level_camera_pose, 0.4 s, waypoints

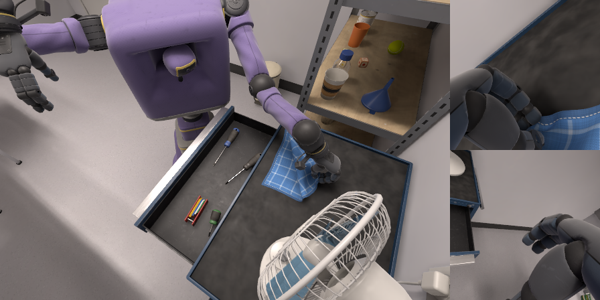R -422 295 379, 0 100 0, 22 0 -97, 83, tips 17 -11 104, 26 92 107, 7 92 107. L 281 638 307, -1 100 -1, -94 0 35, 5, tips 17 -21 105, 26 -41 106, 7 -41 106. Camera 772, -5 83 56, 100 6 0
R394574345500600500522500403083t500500500i500500500m500500500 L570660327499600499406500535005t500500500i500500500m500500500

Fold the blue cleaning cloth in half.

L567650327500600499405500532000t503468488i500518488m500510495
